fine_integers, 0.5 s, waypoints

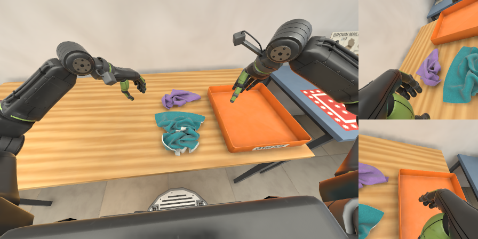R 453 -264 213, -10 28 -95, 84 -50 -23, 96, tips 15 -12 123, 21 106 124, 4 106 125, -13 107 122, -28 104 102. L 511 133 193, 7 -4 -100, -70 71 -8, 41, tips 15 -19 124, 21 -75 125, 4 -75 125, -13 -76 122, -28 -78 109. Base. Head -5 52. Camera 97 -11 527, 61 -5 -79, -9 -100 0
45349,-26422,21299,-24862,-13792,-757,9600,1541,-1242,12296,2093,10624,12391,377,10632,12549,-1281,10696,12183,-2831,10432,10220,51128,13328,19312,-11702,28600,-1048,4092,1506,-1900,12429,2123,-7501,12526,396,-7484,12510,-1278,-7555,12196,-2787,-7753,10938,0,0,0,-889,9060

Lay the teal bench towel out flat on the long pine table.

45350,-26174,21367,-24889,-13804,-736,9600,1536,-1245,12296,2084,10627,12448,373,10611,12552,-1285,10676,12188,-2828,10452,10260,51130,13572,19275,-11709,28610,-1101,4120,1525,-1928,12431,2120,-7508,12524,399,-7489,12506,-1273,-7478,12195,-2782,-7771,10937,-1,-2004,-1,-889,9060
